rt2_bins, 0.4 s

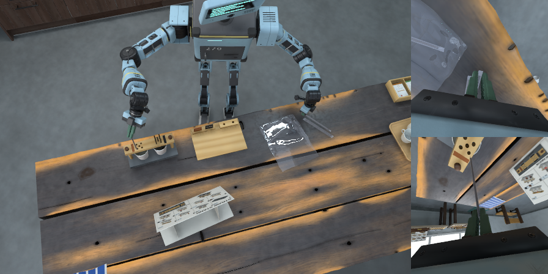R 678 -485 1123, 63 -30 -72, 43 90 -1, 5. L 363 538 795, 0 0 -100, -78 62 0, 9. Base. Camera 1390 -88 2741, -40 0 -92, -1 100 0

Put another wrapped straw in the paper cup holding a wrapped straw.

0 122 126 133 128 128 128 255 128 128 136 128 128 128 241 128 128 128
